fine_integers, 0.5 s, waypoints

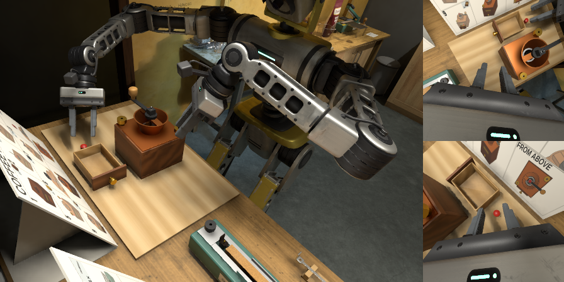R 542 -234 68, 35 54 -76, 83 -55 0, 40. L 436 37 212, 35 -31 -89, -66 -75 0, 28. Base. Camera 854 452 643, -63 -49 -61, -70 70 16
54192,-23436,6785,-23583,-12685,-8595,3954,43609,3665,21230,27088,-10260,6673,2822,0,0,0

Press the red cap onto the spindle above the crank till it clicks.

54207,-23431,6427,-23540,-12743,-8603,3954,45152,13826,21376,29463,-1979,9435,2821,-13,1,-2
